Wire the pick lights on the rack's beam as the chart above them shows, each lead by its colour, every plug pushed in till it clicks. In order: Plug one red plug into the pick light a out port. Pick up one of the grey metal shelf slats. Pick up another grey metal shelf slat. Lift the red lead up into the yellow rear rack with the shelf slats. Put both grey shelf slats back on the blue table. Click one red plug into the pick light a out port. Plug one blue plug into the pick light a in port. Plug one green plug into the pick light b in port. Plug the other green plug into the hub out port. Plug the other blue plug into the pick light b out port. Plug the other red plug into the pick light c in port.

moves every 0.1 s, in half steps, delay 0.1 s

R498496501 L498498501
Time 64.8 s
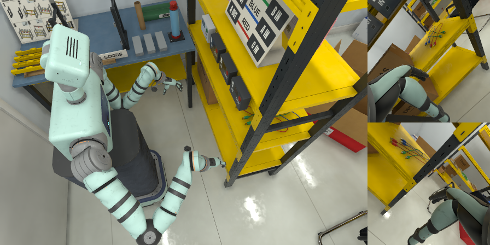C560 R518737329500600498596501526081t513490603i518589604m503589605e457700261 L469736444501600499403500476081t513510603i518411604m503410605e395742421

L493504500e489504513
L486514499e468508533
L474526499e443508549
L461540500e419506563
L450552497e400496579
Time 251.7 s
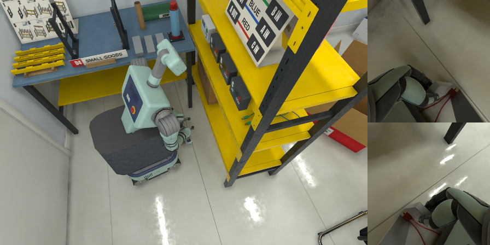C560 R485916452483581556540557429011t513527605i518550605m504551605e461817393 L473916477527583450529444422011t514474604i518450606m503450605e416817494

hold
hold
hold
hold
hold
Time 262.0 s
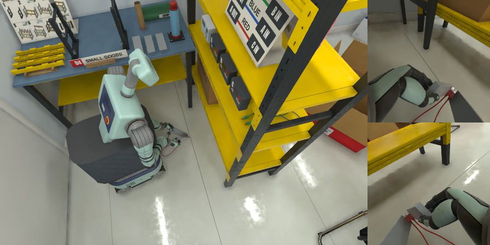C560 R465898442526559576571542443011t513527604i517551605m504552605e426817366 L452898467571564472500460408011t513474604i518450606m503449606e368817481

R509484504507498489500 L509482504504502486500e506500515
R509482504509500488500 L508482502504502486500
R509482504508500486500 L509482504504502486500
R510482506506498487500 L509480504504502486500
R510480506507498489500 L508480502504502486500
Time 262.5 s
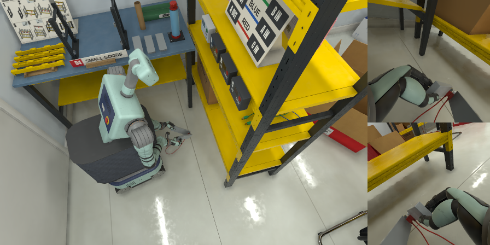C560 R468894443533552579576536445011t513527604i517551605m504552605e426817366 L455894469578557475495465406011t514474604i518450606m503450606e369817484

R510480506507498489500 L508480502505502488500
R510480506507498489500 L508478502506500487500
R508478507509498488500 L509476504505500485500
R507476505509498488500 L509476504504502486500
R507476505507498489500 L511476503504502486500
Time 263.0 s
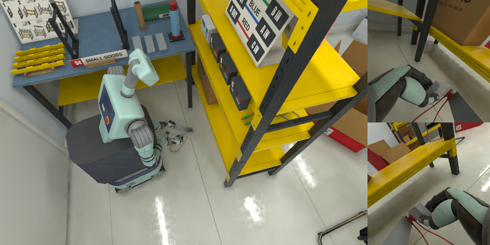C560 R471888445538543582580530447011t513527604i517550605m504552605e427817366 L458888470584549478492471405011t514474604i518450606m503450606e368817484

R507474505506500487500 L512476505504502486500
R510474506506500487500e515500503 L512474505505502488500
R510476506507498489500 L511474503506502487500
R509480504508498491500 L509478504505502488500
R506482503507498492500 L507482505503500489500
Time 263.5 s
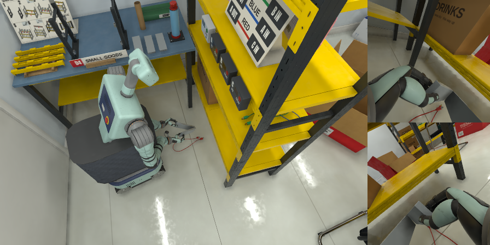C560 R474882447542535584582524449010t513528604i517550605m504551605e429817366 L462882471589541480488477403011t513473604i518450606m504450605e369817485

R504484502503498494500t499520492i500488495 L505486504502500492500
R503488501502500496500 L503490501
L502492499501502497500t500480492
R500496500502498499500
hold
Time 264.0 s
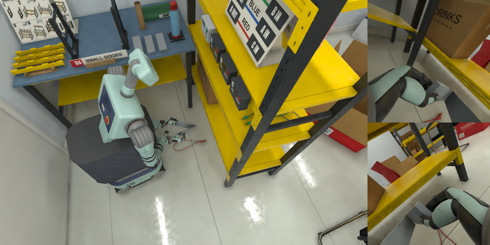C560 R476880447543531584583522449010t513528604i517550605m504551605e430817366 L463880472591537480487479403011t513473604i518450606m504450605e369817485

R498496501
hold
hold
R498496501
hold
R498496501
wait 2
R501498497498500501500 L499498503499500503500
R506500494498500504500 L499500505497500506500
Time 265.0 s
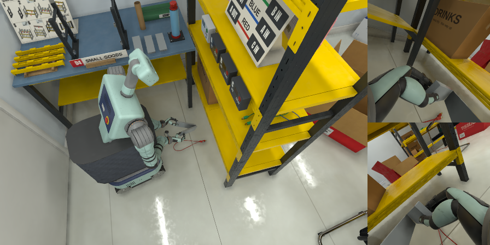C560 R475880447543531585583522449010t513528604i517550605m504551605e430817366 L463880472591537480487479403011t513473604i518450606m504450605e369817485

R511504491496500509500 L497504511493498508500
R512506488494500513500 L497506515493498511500
R513508486493502516500 L496508516493498516500
R515510486492502518500 L494508517492498518500
R514512485492502518500 L494510517490496519500
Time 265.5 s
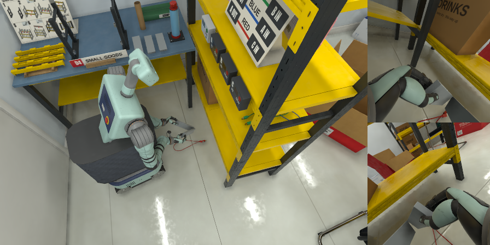C560 R478882445541540582580527447009t511528604i517550605m504551605e430817363 L462882475587545480492473404010t513472604i518450606m504450605e367816486

R512514484491504517500 L496512516489496518500
R509516483489504518500 L496512516489496518500
R507516484490502519500t503519493 L496512516490496519500
R507514484492502518500 L495514515490496519500
R506514483492502518500 L495516512490496519500
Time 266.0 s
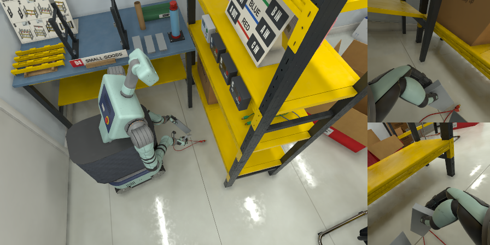C560 R481888440534554577573536442009t510529604i517549605m504551605e431816361 L460887480578559478501463407009t512472604i518451606m504450606e368816489

R503516482490500519500 L495516512490498519500
R503516482490500519500 L493514511489500518500
R502518483493500520500t504519493 L488516512488502519500
R497518483493498520500 L485518511489502520500
R495518480492498518500 L483520507489500518500
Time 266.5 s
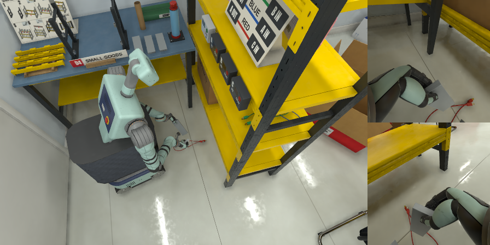C560 R481894435524565572565545438009t511529604i517549605m504551605e435816359 L458892483566569472510455411009t512472604i518451605m504450606e371816493

R493518481492500518500 L479522508489500518500
R492520482492500521500 L476520507489502520500t502482494i499513495m500509496
R489522481492498521500 L477520504488502519500
R486522480493498520500 L475522505488500519500
R484522481493500520500 L474524506490500519500
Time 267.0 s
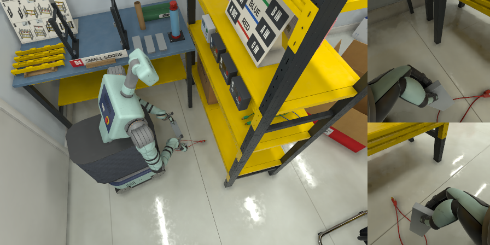C560 R478901430509574567556552435009t511529604i517550605m504551605e440815358 L451899484553577464518448416009t512472604i517451605m503450606e373815498

R485520483494500517500 L476522502491502517500t503481493
R485516483493498516500t505519493 L478520499490502515500
R487510486495498512500 L483514498493500511500e504504486
R492506491498500508500 L488506500495500507500e498506473
R497502495 L493502500
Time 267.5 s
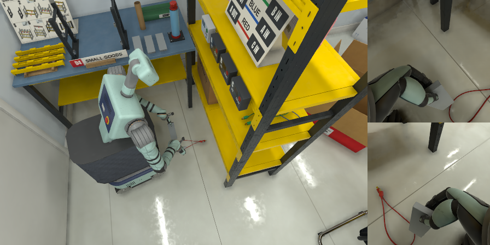C560 R474907425497578563548556433009t512529604i517550605m504551605e443815358 L445906484541580457525445421009t512473604i517451605m503450606e375815498

R499498498498500501500
hold
hold
hold
B508502497
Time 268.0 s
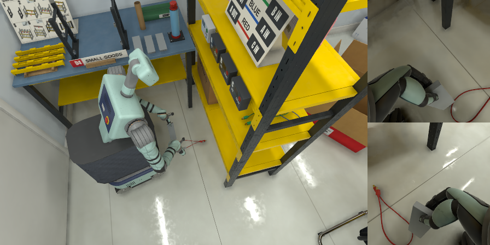C560 R473907424496579562547556432009t513529604i517550605m504550605e443815359 L444906484539581456526444421009t512473604i517451605m503450606e375816496

B522504491
B535506486
B546508482
B553509479
B554509478
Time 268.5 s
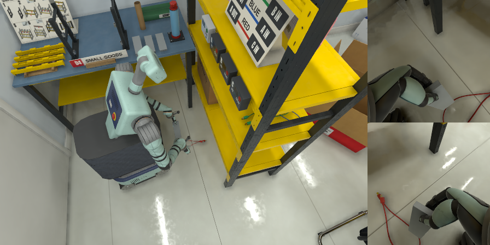C560 R486907429498578562544556430009t513529604i517550605m504550605e453815364 L459906489537581454523444420009t512473604i517451605m503450606e391816504

B550508479
B542507483
B531505488
B516503493
hold
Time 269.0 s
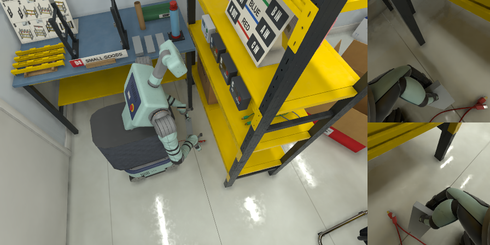C560 R508908434502579562539556427009t513529604i517550605m504550605e470815372 L485907497534581452518444419009t512473604i517451605m503450606e418816516

hold
hold
hold
hold
Lt504481493
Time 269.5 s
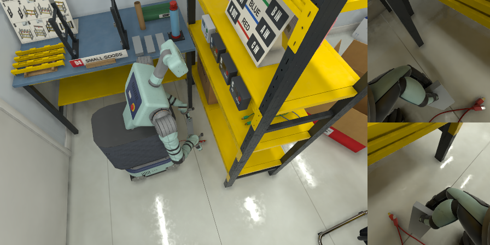C560 R509908434503579562539556427009t513529604i517550605m504550605e471815372 L486906497534581452517444419009t512473604i517451605m503450606e419816517

hold
hold
R498496504499500498500 L502498496
R498498508498498497500 L508500493502502499500e508504482
R496500514496498493500 L510502489503502498500
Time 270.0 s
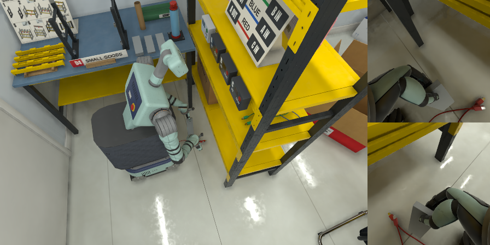C560 R509907435503579562539556427009t513529604i517550605m504550605e471815373 L486906497534581452517444419009t514473604i517451605m503451605e419816517

R495500519495498491500t502519492m500494497 L513504486503502498500e514504473
R493500520495498491500 L517504485505504497500
R495502519495498491500 L515504486
R495502519495498491500 L514504485503502498500
R493500520495496491500 L515504486505502497500t501480493
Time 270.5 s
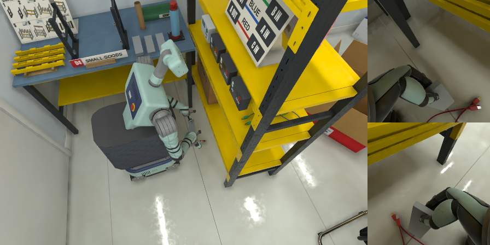C560 R508909439508581558545549425009t513529604i517550605m503550605e470816379 L490909493534582454514447416009t514473604i517451605m503451605e423817510

R493500520495496491500 L515504486506502499500
R495500519495498491500 L515504486504502500500
R495500519495498491500 L517504485503504498500
R495500519495498491500 L515502486505504497500
R497500515496498493500 L510502489
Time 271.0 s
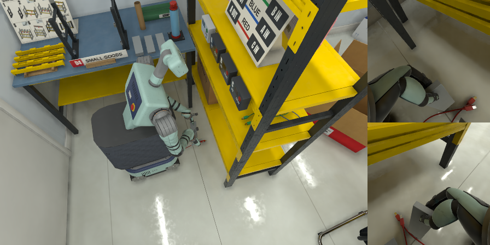C560 R507910445513583554551541424009t513529604i517550605m503551605e468817386 L495911490534583456511450414009t513473605i517451605m503451605e429817506

R497500511497498495500 L505502493502502499500
L504498495
R498496501
hold
hold
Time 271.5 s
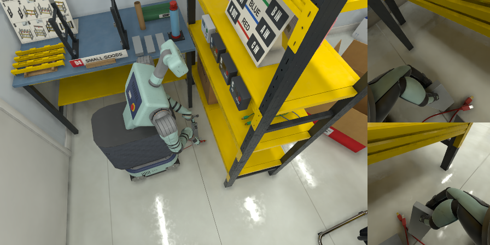C560 R506911447516584552553538424009t513529604i517550605m503551605e468817390 L497912488534584457509452413009t513473605i517451605m503451605e432816503

hold
hold
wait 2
R500498500 L500496500
L503496501
R500500500501502497500 L504498500500504500500
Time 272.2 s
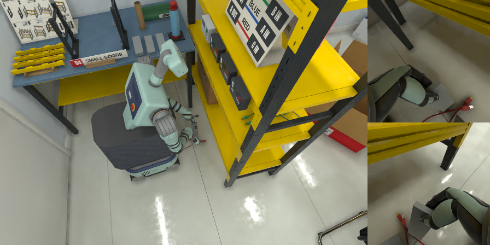C560 R506911447515584552553538424009t513529604i517550605m503551605e468817390 L497912488534584457509452413009t513473605i517451605m503451605e432816503

R498500501 L506498499501506497500
R498500501499502498500 L509500499501504497500
R498502501499502498500 L509500499500506500500
R498504501499502498500 L509500499500506500500
R498502501499502498500 L506500499501506497500
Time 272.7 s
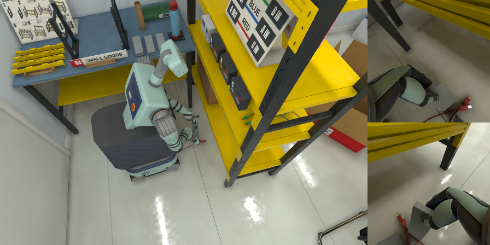C560 R506912447518584552552536423009t513529604i517550605m503551605e468817393 L499913488533584456505452412009t513473605i517451605m503451605e435816503

R499502503498502497500 L506502499501506497500
R499502503 L506500499499506498500
R498502501499502498500 L503500498500506500500
R499504498 L503502498502506499500
R499506498 L501502497
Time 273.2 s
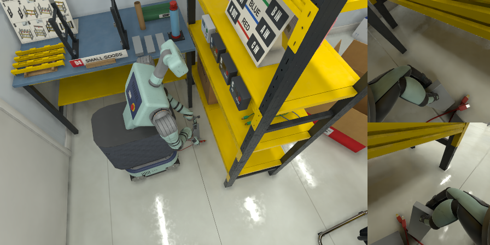C560 R506914448521584550552534422009t513529604i517550605m503551605e468816397 L501914487531583455499452412009t513473605i517451605m503451605e438815502

R498504501 L501502497500502500500
R498502501 L501504497500502500500
R500500500 L500506496t500480492m501507497
R499498503 L500504496
R498498504 L500500496
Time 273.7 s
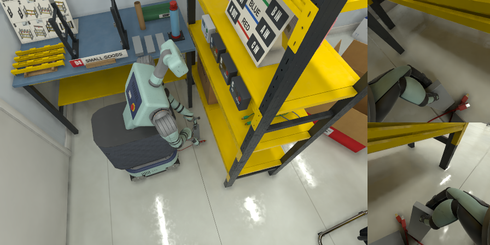C560 R506916448521584550551534421009t513529604i517550605m503551605e468816399 L502917487530584454497453412009t513473605i517451605m503451605e441815500

R497496506 L501496495
R498494508 L502496492
R497494506 L503496489
R497496506t501518493i500488495 L503494489
R499496503503500501500 L504494491
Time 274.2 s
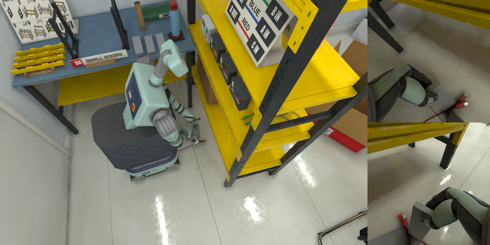C560 R506916450521584550551534421009t513529604i517550605m503551605e468816401 L502918485531584454497453412009t512472604i517451605m504450606e444814498

L503496494
R501496497504500502500 L501496497497500499500
R499496498505498501500 L500496500495502499500t503481492i500512495
R500496500505498501500 L500496500495502499500
R500498500504500502500 L498496501496500500500
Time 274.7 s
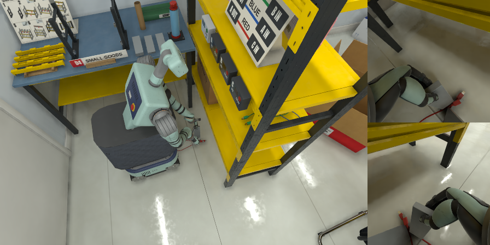C560 R506916450519583553551537423009t512529604i517550605m503551605e468816400 L503917483531583453496451413009t512473604i518452605m504450606e445814497

R499498498503500501500 L498496501496500500500
R499496498503500501500
hold
L500496500499500498500
hold
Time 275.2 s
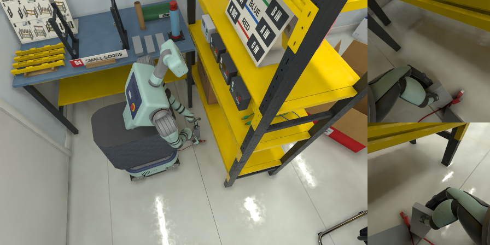C560 R505916450518582555551540424009t512529604i517550605m503551605e468816399 L503917483530581450496449414009t513473604i519452605m504451605e444814498

hold
hold
Rt503519493 L499494498
hold
hold
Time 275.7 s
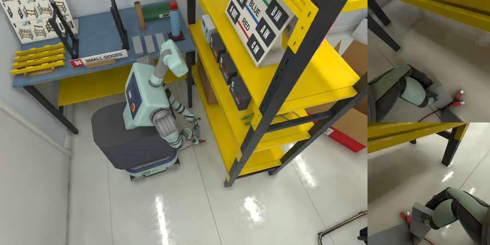C560 R506916450518582555551540424009t512529604i517550605m503551605e468816399 L503917483531581450496449414009t513473604i519452605m504451605e444814498

hold
Lt503479492i498510495
hold
hold
hold
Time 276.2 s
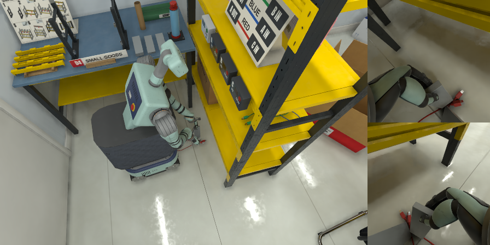C560 R506916450518582555551540424009t512529604i517550605m503551604e468816399 L503917483531581450496449414009t513473604i517452605m504451605e444814498

hold
hold
hold
hold
hold
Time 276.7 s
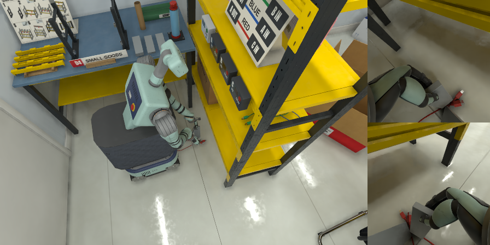C560 R506916450518582555551540424009t512529604i517550605m503551604e468816399 L503917483531581450496449414009t513473604i517452605m504451605e444814498

L497496502
R501496497499500498500 L496496505
R501496495497500499500 L495494507502500499500
R502496492497500499500 L494494510503500501500
R502496492496502498500 L494496510503500501500
R502496492496502498500 L494496510
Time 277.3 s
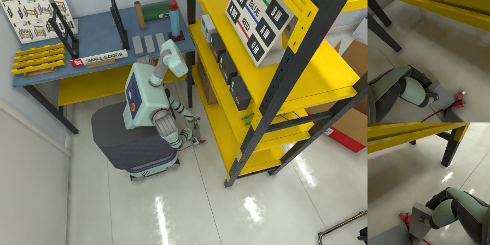C560 R506916449519582553551538423009t512529604i517550605m503551604e468816398 L502917485531582451496450414009t513473604i517451605m504451605e443814499

R502494492496500498500 L497496511503498501500
R501494490 L497494511504498500500
R500496493499500498500t504519493m500494498 L497494506
R501496497499502498500 L498496504
hold
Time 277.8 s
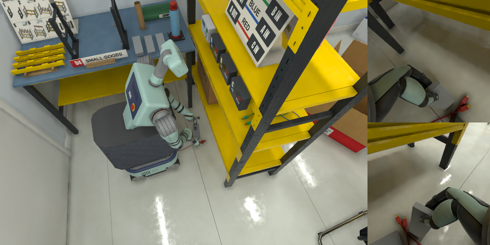C560 R507916447520584551552535422009t512529604i517550605m503551605e468816398 L502917487531583454497452412009t513473604i517451605m504451605e441815500

hold
hold
hold
R499492498 L500490500
R499486498 L498486501
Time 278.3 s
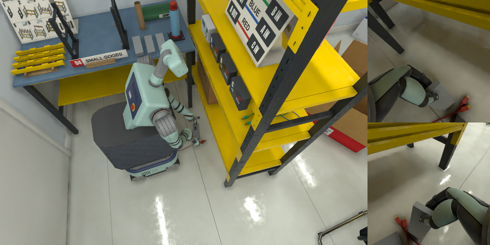C560 R507916447521584550551535421009t513529604i517550605m503550605e468816398 L502917488531583454497452412009t513472604i517451605m504451605e441815500

R499482498 L498482501
R499480498 L500478500
R499478498 L499476498
R500478500 L497476499
R499480498e506500487 L498480501
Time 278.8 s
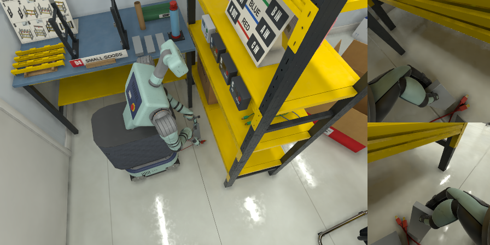C560 R507912447521584550551534421009t513529604i517550605m503550605e467817393 L502913488531583454497452412009t513472604i517451605m504451605e437816503

R499486498 L500486500
R500490500500498500500 L500492500500500500500
hold
R500496500
hold
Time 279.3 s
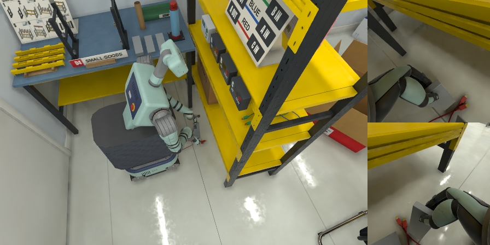C560 R507909446521584550551534421009t513529604i517550605m503550605e467817390 L502911488531583454497453412009t513472604i517451605m504451605e435816504

hold
hold
B502496500
Rt502519493 B507486500
Li500511497m500508496 B512475500
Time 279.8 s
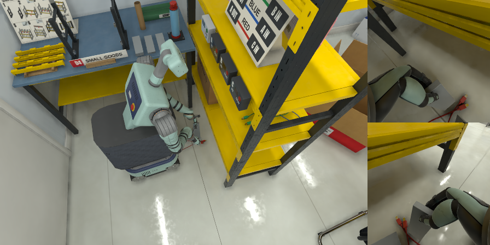C560 R507909446521584550552534421009t513529604i517550605m503550605e468817390 L502911487531583454497452412009t513472604i517451605m504451605e435816504

B514472500
B510479501
hold
hold
hold
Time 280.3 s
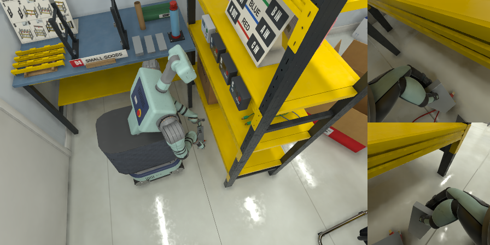C560 R516910437520584551551535422009t513529604i517550605m503550605e476817381 L511911479531584454497453412009t513472604i518451606m503451605e443816495

hold
hold
hold
hold
hold
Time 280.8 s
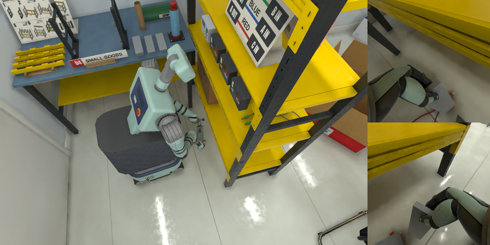C560 R515909438521584550552534422009t513529604i517550605m503550605e476817382 L510911479531583454497452412009t513472604i518451606m503451605e443816495

R498496504 L496496500500498500500
R493496508500498500500 L490496503503496501500
R489494513500496500500 L487494505503496501500
R487494517500496500500 L485494506503494501500
R485496518498496501500 L483496507503492501500
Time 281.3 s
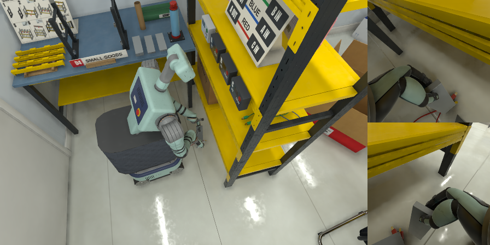C560 R514909440520584551553534422009t513529604i517550605m503550605e476817383 L508910480532584456500454411009t514472604i518451606m503451605e442816496

R483498519498494501500 L481498507505490501500
R485500518500494500500 L482496506505490501500
R488498516500494500500 L486496504505490501500
R492498514497494499500 L488496503505490501500
R494498513 L489496502504490502500
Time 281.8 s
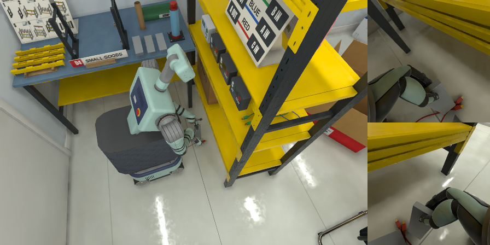C560 R510910445517585550557533425009t513529604i517550605m503550605e475817387 L504910482534587463509458410009t514472604i518451606m503451605e438817495

R494498510500496500500 L491498501504490502500
R496500505500496500500 L496500500505490501500
R497506502 L498504501t502481493i499512495
R499510503500498500500t501519492i500488496 L498508501
R499508503 L499508498
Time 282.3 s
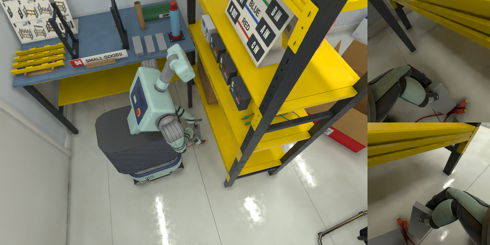C560 R509912447515585550559533426009t513529604i517550605m503550605e475816391 L502912482536588469516462409009t514472604i518451606m503451605e439817492

R500504500 L499506498
R499500498
L500498500
hold
R500496500
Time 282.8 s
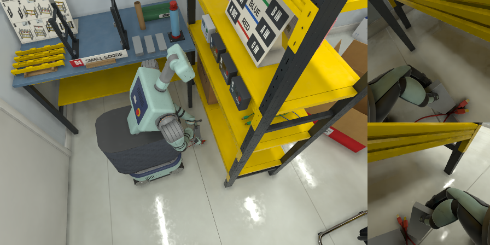C560 R509913447515585550560533427009t512529604i518550605m503551605e475816393 L502914482536588469516461409009t514472604i518451605m503451605e441816491

hold
R500498500 L498496501
L498496504
R497498499 L497496506
R497498499 L497496506
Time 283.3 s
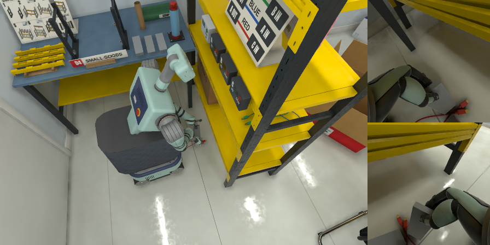C560 R509913447515585550560533427009t512529604i518550605m503551605e475816394 L502914482535588469516461409009t514472604i518451605m503451605e441816491

R498498501 L497498506
R500500500 L499500505
R500500500t503518493m501493497 L499500503
R499500498 L499502498
R499500498 L499504498
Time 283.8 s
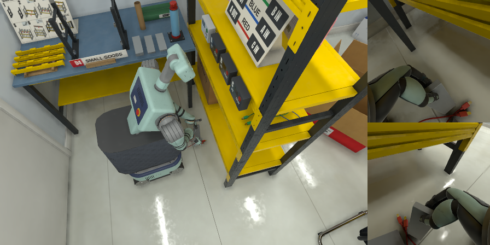C560 R509914448515585550560533427009t512529604i518550605m503551605e475815395 L502915484535588469516461409009t514472604i518451605m503451605e441816492

R500500500 L500504500
R500500500 L500504500
R500500500e512496509
Lt501481493
R502498499 L501496497
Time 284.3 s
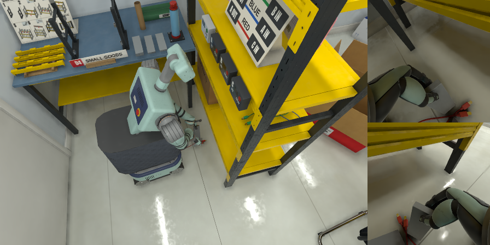C560 R509916448515585550560533427009t512529604i518550605m504551605e476815397 L502916483535588469516462409009t513472604i518451605m503451605e443816491

R502500499 L502496492
R499498498 L504496491
R498496501 L502496492
Re511498507 L502494492
R498496501 L503494494
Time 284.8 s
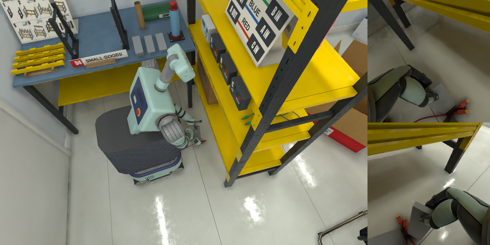C560 R509916448515585550560533427009t512529604i518550605m504551605e477815398 L503916481535588469516462409009t513473604i518451605m503451605e444816490

L501496495
hold
hold
hold
R499498498
L498498501
